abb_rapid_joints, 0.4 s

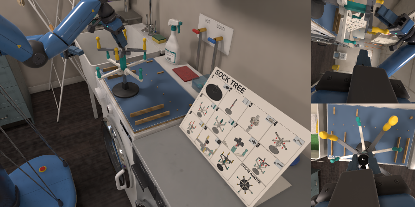R joints -15 28 95 0 -101 0, 635 -67 1129, 37 10 -92, 26 -97 0, 29. L joints -1 -14 102 91 -59 -3, 456 17 1081, 50 -86 0, 0 0 100, 0. Torso joints 830. Base. Camera 319 -1040 1570, 35 70 -62, 89 -45 0
T_ROB_R: MoveAbsJ [-15.0,28.1,95.4,0.0,-101.1,0.2], vmax, fine, tool0;
T_ROB_R: g_MoveTo 28.7;
T_ROB_L: MoveAbsJ [-1.4,-14.0,101.5,91.4,-58.5,-3.0], vmax, fine, tool0;
T_ROB_L: g_MoveTo 0.0;
Set_torso [830.0];
Set_base [0.0,0.0,0.0];

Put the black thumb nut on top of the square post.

T_ROB_R: MoveAbsJ [-15.1,26.9,94.1,-0.1,-98.6,0.4], vmax, fine, tool0;
T_ROB_R: g_MoveTo 0.0;
T_ROB_L: g_MoveTo 0.4;
Set_base [0.1,0.0,0.0];
